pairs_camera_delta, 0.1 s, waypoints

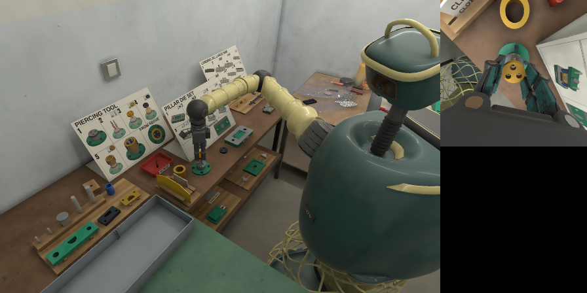R -92 31 1172, 0 77 63, -8 -63 77, 41. Base. Camera 866, 0 -78 -63

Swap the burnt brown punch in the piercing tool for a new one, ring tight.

position x=+0 y=+6 z=+5 grip=-6 | base forward=+0 left=+0 turn_left=+0.0
